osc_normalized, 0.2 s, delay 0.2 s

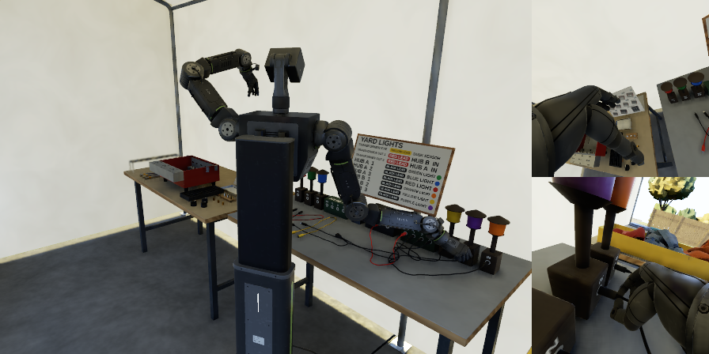R 258 -705 856, 34 -35 -87, -51 -85 15, 0, tips 14 29 89, 16 42 92, 5 37 53, -8 35 48, -18 34 43. L 481 304 1465, 0 0 -100, -100 0 0, 81, tips 13 10 103, 18 -89 104, 3 -90 105, -11 -90 102, -24 -88 86. Base. Camera -1211 -460 1570, 89 36 -28, 38 -93 0

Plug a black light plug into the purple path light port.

[-0.002, 0.001, 0.001, 0.000, 0.000, 0.000, 1.00, 0.004, 0.010, -0.002, 0.005, -0.013, -0.006, 0.000, 0.000, 0.000, -0.005, 0.010, -0.003, 0.000, 0.000, 0.000, 0.000, 0.000, 0.000, 0.000, 0.000, 0.000, -1.00, 0.000, 0.000, 0.000, 0.000, 0.000, 0.000, 0.000, 0.000, 0.000, 0.000, 0.000, 0.000, 0.000, 0.000, 0.000, 0.000, 0.000, 0.000]
